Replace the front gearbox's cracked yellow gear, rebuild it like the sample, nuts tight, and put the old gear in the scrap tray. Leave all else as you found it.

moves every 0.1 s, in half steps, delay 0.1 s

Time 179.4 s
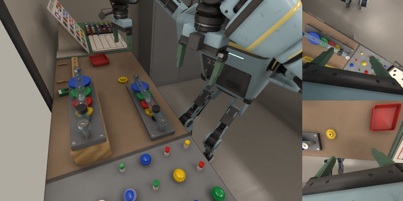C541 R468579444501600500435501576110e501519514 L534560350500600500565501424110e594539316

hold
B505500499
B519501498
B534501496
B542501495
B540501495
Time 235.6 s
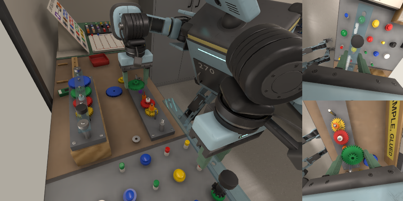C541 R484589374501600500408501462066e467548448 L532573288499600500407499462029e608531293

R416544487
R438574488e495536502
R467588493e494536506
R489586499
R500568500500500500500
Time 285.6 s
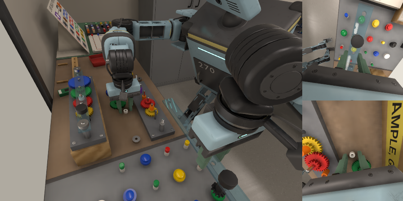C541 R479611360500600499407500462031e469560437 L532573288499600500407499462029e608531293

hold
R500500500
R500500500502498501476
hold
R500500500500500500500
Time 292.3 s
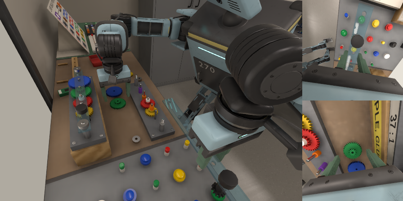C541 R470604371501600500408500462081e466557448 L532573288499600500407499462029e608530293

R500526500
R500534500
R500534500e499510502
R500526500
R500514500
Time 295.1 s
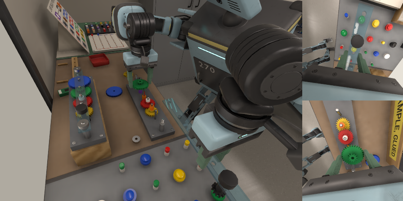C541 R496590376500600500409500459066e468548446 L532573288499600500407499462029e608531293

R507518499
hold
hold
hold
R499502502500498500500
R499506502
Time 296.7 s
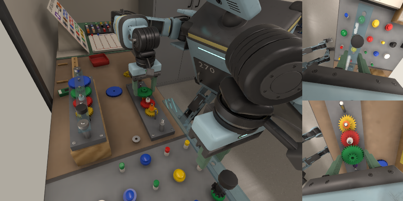C541 R498599376500600500409500458066e467553446 L532573288499600500407499462029e608530293

R500510500
R500510500
R500510500
R500512500
R500510500
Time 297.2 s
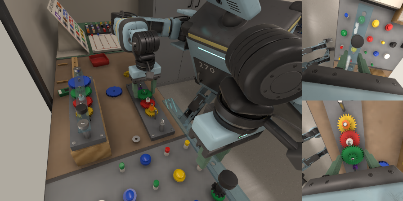C541 R498602376500600500409500458066e467554446 L532573288499600500407499462029e608530293

hold
hold
R500500500500500500514
R500500500500500500512
hold
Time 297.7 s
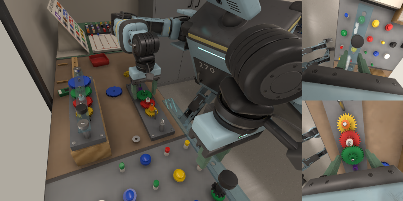C541 R498603376500600500409500458078e467555446 L532573288499600500407499462029e608530293

hold
R500498500
R500488500
R500472500
R500452500
R495438502500500500503
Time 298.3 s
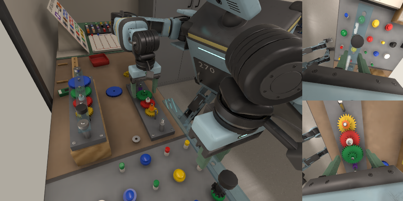C541 R498600376500600500409500458078e467554446 L532573288499600500407499462029e608530293

R463444516e499468527
R431460530500502500506
R409480541
R403496542500502500503
R403508542500504500500
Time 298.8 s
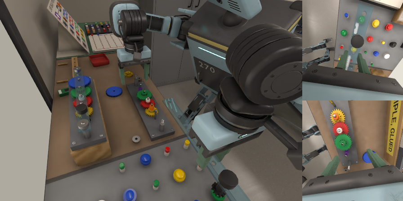C541 R485588381500600499409500458085e466548455 L532573289499600500407499462029e608530293

R410522539
R425546532502502501500e496522537
R448566524502502501500e497528530
R473566512e497526517
R491550504499502502504
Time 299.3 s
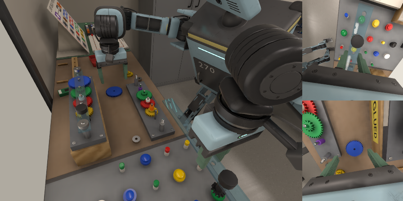C541 R463599391501600500408501461088e464556467 L532573288499600500407499462029e608531293

R500526500
R500508500500502500500
R500500500500502500497
R500500500
hold
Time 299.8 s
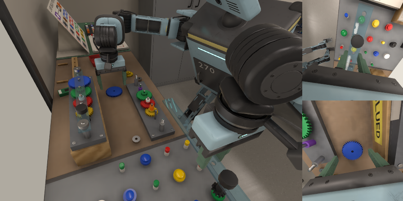C541 R463604391500600500408500462089e464557468 L532573288499600500407499462029e608531293

hold
hold
R500512500
R502526501
R502534501
R500532500
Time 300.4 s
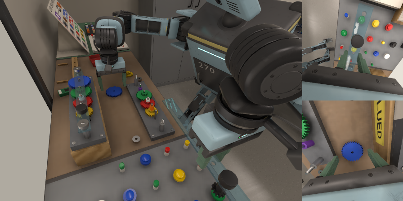C541 R463606391500600500407500462089e464559468 L532573288499600500407499462029e608531293

R500524500
R500516500
R500508500
hold
hold
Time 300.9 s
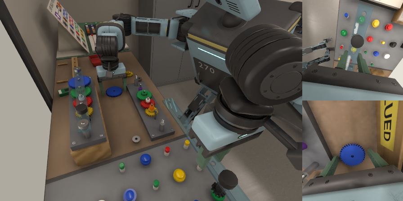C541 R463612391500600500407500462089e464561468 L532573288499600500407499462029e608531293

R500500500500500500473
hold
hold
hold
hold
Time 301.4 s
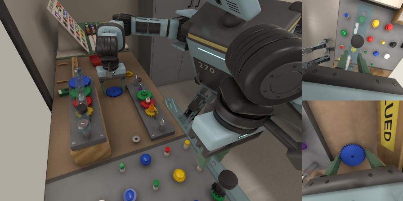C541 R463612391500600500407500462074e464561468 L532573288499600500407499462029e608531293

hold
R500486500
R500472500
R500452500
R503436499e502468497
R510422499e503458495
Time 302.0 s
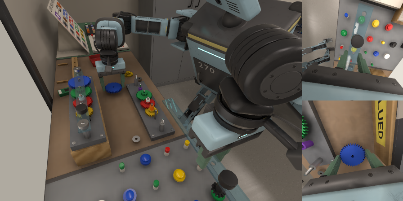C541 R463603391500600499408500462074e464557468 L532573289499600500407499462029e608530293

R523416497
R547430494
R569450491
R586474489
R592494487
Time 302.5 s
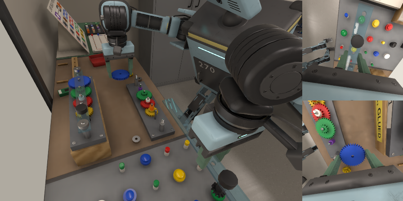C541 R474587389500600499407500462074e465550465 L532573288499600500407499462029e608530293

R585512488501502498500
R572522490e501500478
R547530494e500504488
R524530498
R508518498
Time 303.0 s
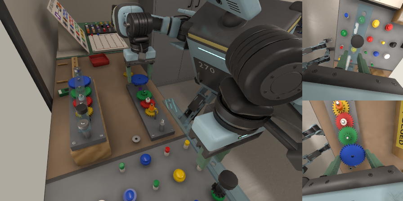C541 R493593387500600500407500463074e465550458 L532573288499600500407499462029e608531293

R501506498
R500500500
hold
hold
R500504500
R500508500
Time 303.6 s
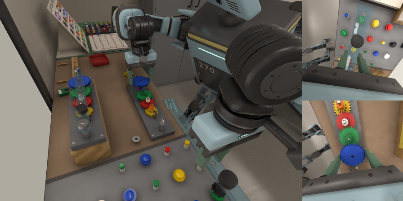C541 R493594387500600500407500463074e465551458 L532573288499600500407499462029e608531293

R500510500
R500510500
R499512502
R499512502
R500510500
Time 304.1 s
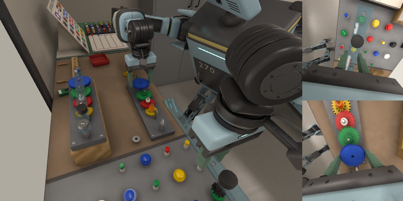C541 R493597387501600500407501463074e465552458 L532573288499600500407499462029e608531293

R500510500
R500512500
R500512500
R500510500
R500510500
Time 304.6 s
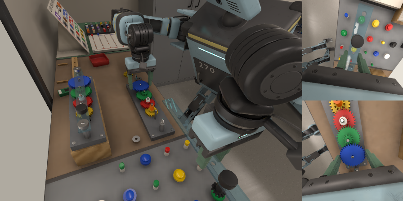C541 R493600387500600500407501463074e465554458 L532573288499600500407499462029e608531293

hold
hold
hold
R500500500499500502514
R500500500499500502512
hold
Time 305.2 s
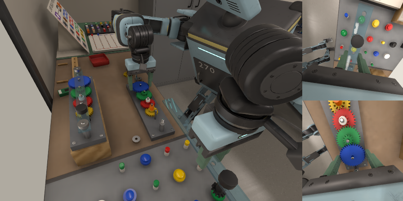C541 R493601387500600500407500463074e465554458 L532573288499600500407499462029e608531293

hold
hold
hold
R500496500
R500486500
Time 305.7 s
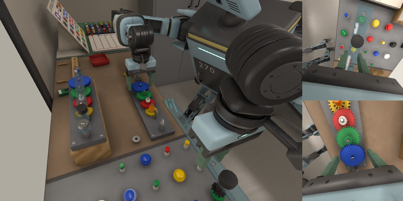C541 R493601387500600500407500463086e465554458 L532573288499600500407499462029e608531293

R500472500 L497500510
R500456500 L490500526
R498448515500500500486 L480498548
R495450545e502472542 L470498570
R492464576500500500480 L464498585
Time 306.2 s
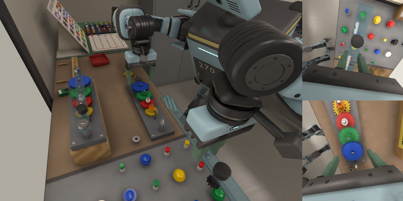C541 R493591389500600500407499463073e465549462 L529573296500600500408500462029e604529294

R491482591 L461500590
R491504594501500498486 L462502593
R489524590 L462500593
R492544576501498498495 L462498593
R496562553 L462500593e446484539
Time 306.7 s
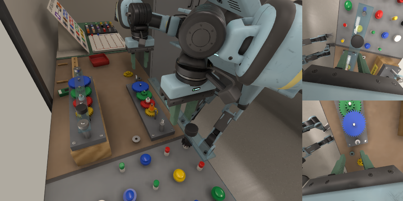C541 R490591413500600499407500463040e468553487 L519573320500600500408500462029e591526301

R497566530 L462500593e446484543
R498554512 L460500592e444486547
R498534503 L460502592
R500516500 L463506591
L467520584
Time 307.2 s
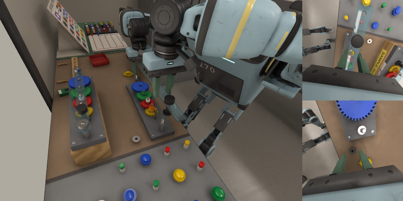C541 R490603418500600500407500462040e469558492 L509573343500600500408500462029e579522312

L472542567
L481554542
L493550517
L500534504
L500516500
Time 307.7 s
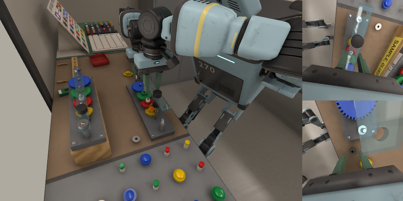C541 R490604418500600500407500462040e469559492 L503585358500600500408500462029e569527319

hold
hold
hold
L501502498
L501506498
L500510500
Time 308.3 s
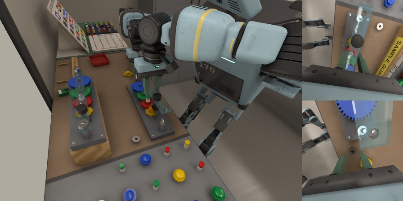C541 R490604418500600500407500462040e469558492 L503586358500600500407500462029e569527318

L500510500
L502510501
L500512500
L500520500
L500526500
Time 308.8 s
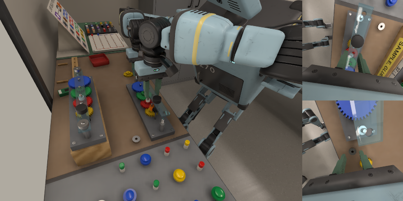C541 R490604418500600500407500462040e469558492 L503589358500600500408500462029e568529318

L500518500
hold
hold
L500500500
L500504500
L500508500
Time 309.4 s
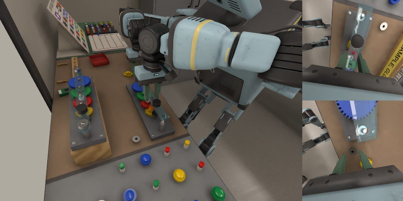C541 R490604418500600500407500462040e469558492 L503593358500600500408500462029e568530318

L500510500
L500510500
L500510500
L500508500
L500508500
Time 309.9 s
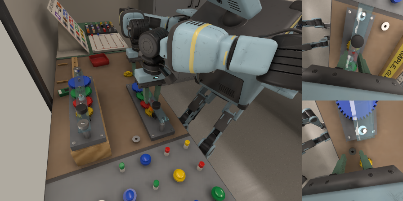C541 R490604418500600500407500462040e469558492 L503596358500600500408500462029e568531317

L500510500
L500510500
L500510500
L500510500
L500510500
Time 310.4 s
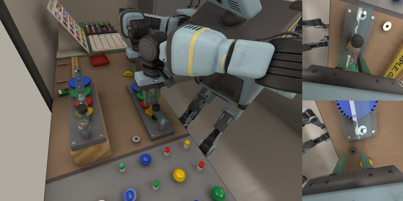C541 R490604418500600500407500462040e469558492 L503598358500600500408500462029e567533317

L500508500
L500508500
hold
L502502501
hold
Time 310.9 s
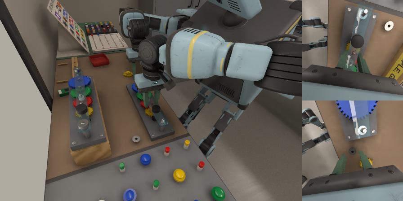C541 R490604418500600500407500462040e469558492 L503600358500600500408500462029e567534317

L500500500
L500500500500500500515
L500500500500500500512
hold
hold
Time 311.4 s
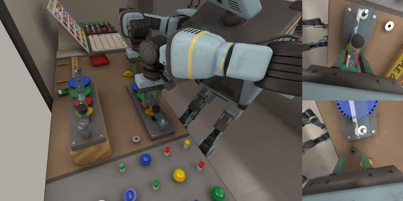C541 R490604418500600500407500462040e469558492 L503600358499600500408500462041e567534317

hold
L500492500
L500480500
L500464500
L498454495
L487454465
L475464434
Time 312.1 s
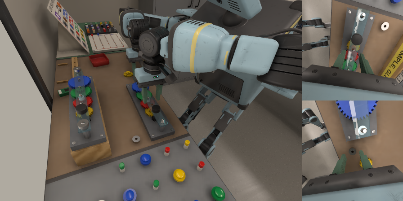C541 R490604418500600500407500462040e469558492 L503592357499600500407499462041e569530317

L470480414
L468496409
L468512409
L470530414
L475550434
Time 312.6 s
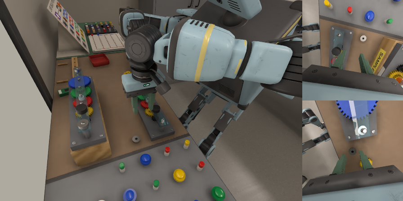C541 R490604418500600500407500462040e469558492 L496589336500600501407500462041e569534314

L485564457
L492562477
L498546492
L498524499
hold
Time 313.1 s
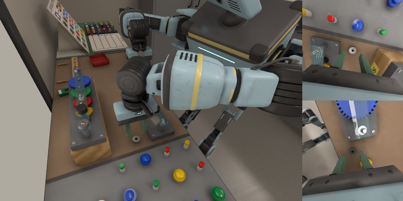C541 R490604418500600500407500462040e469558492 L492604326500600500407500462041e567543312

hold
hold
R500512500 L500512500
R501526498 L500526500
R501534498 L500534500e496512500
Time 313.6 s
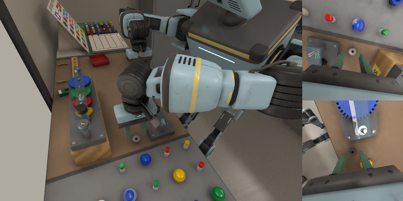C541 R490606418500600500407500462040e469559492 L492606326499600500408499462041e567543312

R500534500e500508500 L500534500e498508499
R500526500 L501526503
R500514500 L502514501
R500506500 L500506500
R500502500
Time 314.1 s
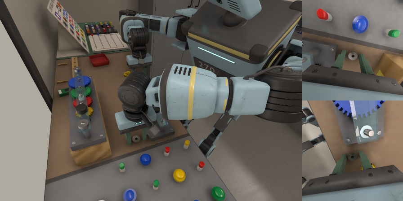C541 R490612418501600500407500462040e469561492 L492613326499600500408499462041e567546312

hold
R500500500500500500474 L500500500500500500473
hold
hold
hold
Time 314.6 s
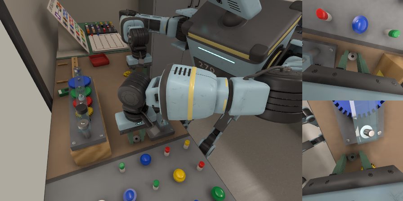C541 R490612418501600500407500462040e469561492 L492613326499600500408499462026e567546312

hold
hold
hold
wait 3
R500488500 L500488500
R500474500 L500472500
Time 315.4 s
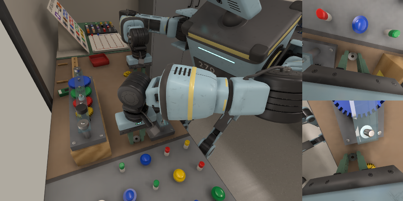C541 R490612418501600500407500462025e469561492 L492613326499600500408499462026e567546312

R502454501 L500452500
R500438500500492500500 L502436501
R501436498500458500500 L508418502500496500500
R500444496500420500500e497478489 L518410508500494500500
R499448493500402500500e495480484 L543424517500494500500
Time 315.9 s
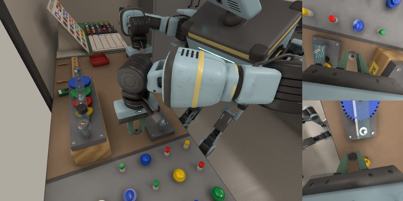C541 R490598418500600499418500443025e468556491 L493596326499600500408499460026e570537312

R498450487502398501500e497482477 L565446527501494498500
R498456476500398500500e493482467 L577476529501494498500
R496464466500398500500 L577504529501492498500
R496476459500398500500 L556520522501492498500
R494490453499398502500 L533528514501494498500
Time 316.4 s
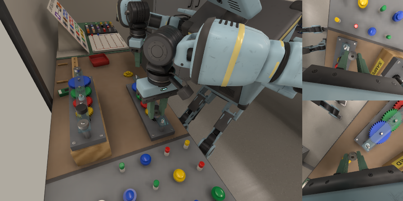C541 R489587412501600500499500400025e466553481 L511588333499600500411499455026e583529305

R493502455499398502500e491504454 L512520507
R495508460500398500500e498488467 L503508502e501502498
R494512469500398500500e499492477 Le499498502
R497516477500398500500e495506484
R498518487500398500500
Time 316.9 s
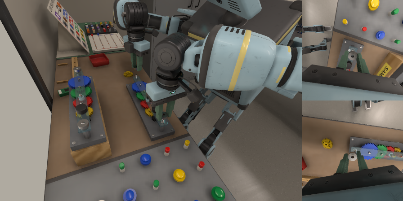C541 R488587402500600500574500433025e465552473 L513591334500600500412500453026e583530304

R499514493500404500500
R501508498498440499500
R500504500498478499500
hold
R500500500
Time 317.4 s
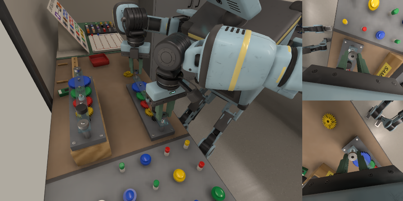C541 R488591400500600499600499492025e465556472 L513591334500600500412500453026e583530304

L500502500
R500504500 L500506500
R500508500 L499510502
R500512500502500501500 L500510500
R500512500 L500510500
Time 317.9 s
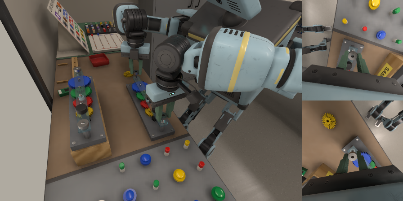C541 R488592400500600500600500492025e465556471 L513592335500600500412500453026e583531304

R502510501 L500512500
R502510501 L500512500
R500512500 L500512500
R500512500 L500510500
L500506500
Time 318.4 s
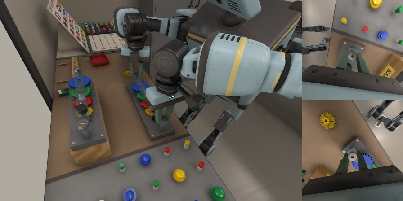C541 R488595400500600500600500492025e465558472 L513595335500600500412500453026e583532304

L500502500
hold
hold
R501500498498546499500e501494503 L500500500500546500500
R501500498498594499500 L500502500500592500500
R501500498499612502500e501486503 L500500500500610500500
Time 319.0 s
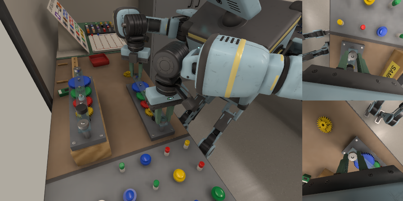C541 R488595400500600500592500460025e465557472 L513596334500600500401500484026e583534303

R500500500499614502500 L500500500500614500500
R500500500498614499500 L500500500500614500500
R500500500500612500500 L500500500500612500500e498516495
R500500500500612500500 L500500500500612500500
R500500500500612500500e501488503 L500500500500612500500
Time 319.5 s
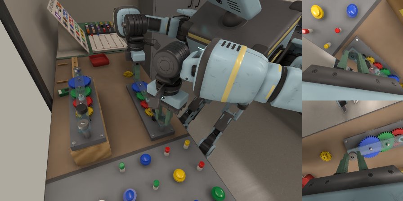C541 R488596400500600500511500401025e465555473 L513596334500600500437500578026e582539301

R500500500500614500500 L500500500500614500500
R500500500499614502500 L500500500500614500500e499510497
R500500500499614502500 L500500500500612500500
R500500500499612502500e503488504 L500500500500612500500
R500500500497612501500 L499500502500614500500
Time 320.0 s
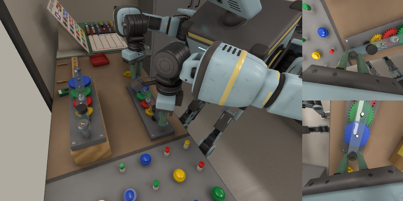C541 R488596400500600500419500442025e465552473 L513596334499600501537500593026e582543300

R500500500497614501500 L499500502500614500500
R500500500497614501500e503488504 L499500502500612500500e498508499
R500500500500614500500 L499500502500614500500
R500500500500614500500 L499500502500614500500
R500500500499612502500e502490501 L499500502500612500500
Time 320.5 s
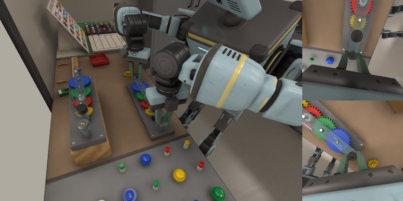C541 R488596400500600500409500542025e466550474 L513596334500600501599500514026e581547299

R500500500497612501500 L499500502499612502500
R500500500498612499500e503488504 L499500502499614502500
R500500500500614500500 L499500502500614500500
R500500500498614499500 L501500503500612500500
R500500500498614499500e503490504 L502500501500614500500e499504497
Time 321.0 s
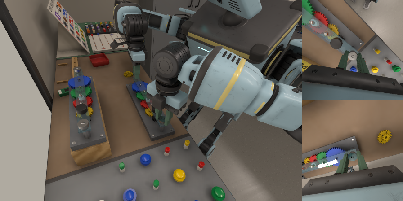C541 R488596400500600500481500598025e466547474 L513596334500600500569501428026e581549299

R500500500498612499500 L502500501500614500500
R500500500498612499500e503488502 L502500501500612500500
R500500500500606500500 L500500500498606499500
R500500500499568502500 L500500500498568499500
L500500500500524500500
